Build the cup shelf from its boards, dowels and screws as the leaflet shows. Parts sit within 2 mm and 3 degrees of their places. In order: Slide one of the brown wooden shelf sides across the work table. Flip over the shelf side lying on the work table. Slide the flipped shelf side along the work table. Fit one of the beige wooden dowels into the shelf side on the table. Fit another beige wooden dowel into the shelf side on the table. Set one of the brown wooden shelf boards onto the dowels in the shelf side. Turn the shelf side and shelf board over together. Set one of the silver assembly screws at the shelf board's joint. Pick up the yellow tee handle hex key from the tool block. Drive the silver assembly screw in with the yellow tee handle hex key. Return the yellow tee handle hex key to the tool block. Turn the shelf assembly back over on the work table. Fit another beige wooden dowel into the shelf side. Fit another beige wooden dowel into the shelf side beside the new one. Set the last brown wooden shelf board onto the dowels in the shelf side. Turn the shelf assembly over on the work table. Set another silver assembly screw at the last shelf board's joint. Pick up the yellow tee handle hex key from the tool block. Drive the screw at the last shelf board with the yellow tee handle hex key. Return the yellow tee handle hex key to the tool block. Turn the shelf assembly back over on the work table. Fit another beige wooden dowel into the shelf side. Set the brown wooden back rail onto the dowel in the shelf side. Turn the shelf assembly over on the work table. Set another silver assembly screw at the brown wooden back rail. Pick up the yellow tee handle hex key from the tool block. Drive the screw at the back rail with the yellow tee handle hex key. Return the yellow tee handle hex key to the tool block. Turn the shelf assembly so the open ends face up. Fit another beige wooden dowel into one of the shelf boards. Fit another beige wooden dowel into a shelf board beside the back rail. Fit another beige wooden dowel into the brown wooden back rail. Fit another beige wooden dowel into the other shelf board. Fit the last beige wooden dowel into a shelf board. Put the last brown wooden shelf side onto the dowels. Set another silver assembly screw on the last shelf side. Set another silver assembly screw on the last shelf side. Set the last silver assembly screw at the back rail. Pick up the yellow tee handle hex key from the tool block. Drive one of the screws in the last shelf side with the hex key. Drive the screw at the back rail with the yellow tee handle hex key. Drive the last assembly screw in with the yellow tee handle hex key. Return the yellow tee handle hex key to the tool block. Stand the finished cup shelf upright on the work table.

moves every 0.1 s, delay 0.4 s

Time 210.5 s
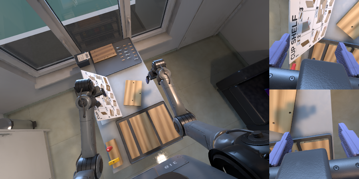C571 R540710344500600500592500540094e566647257 L443685301500600500592500540094e455646213

hold
B500498502
B500494506
B499489512
B499484518
B499478524
B499472529
B498467535
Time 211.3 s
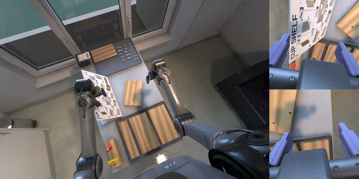C571 R540710344500600500591500541094e566647257 L443685301500600500591500541094e455646213

B498463540
B498458545
B499453550
B499449554
